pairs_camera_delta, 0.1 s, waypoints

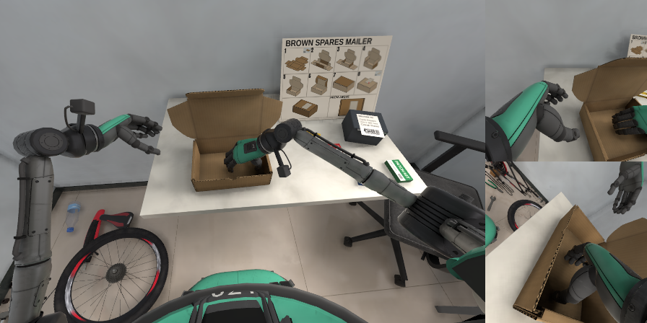R 4 23 628, -4 44 90, -100 2 -5, 70, tips 14 3 124, 21 89 125, 4 86 125, -12 89 122, -28 91 108. L -240 -62 514, 65 31 70, 23 79 -57, 71, tips 15 -4 124, 21 -90 126, 4 -90 125, -13 -90 122, -27 -89 109. Base. Head -5 48. Camera 535, 1 -60 -80

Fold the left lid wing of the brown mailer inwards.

R: position x=+2 y=+6 z=+9 rotation rx=-0.9 ry=-0.5 rz=-0.2 grip=-14 thumb thumb_x=+1 thumb_y=+5 thumb_z=+0 index index_x=+0 index_y=-2 index_z=+0 middle middle_x=+0 middle_y=+1 middle_z=+0 ring ring_x=+0 ring_y=+0 ring_z=+0 little little_x=+0 little_y=+0 little_z=+0 | L: position x=-41 y=-46 z=+54 rotation rx=+2.8 ry=+7.5 rz=-10.5 grip=+1 thumb thumb_x=+0 thumb_y=+0 thumb_z=+0 index index_x=+0 index_y=+0 index_z=+0 middle middle_x=+0 middle_y=+0 middle_z=+0 ring ring_x=+0 ring_y=-1 ring_z=+0 little little_x=+0 little_y=-1 little_z=+0 | base forward=+0 left=+0 turn_left=+0.0 | head pan=-0.5 tilt=+0.1
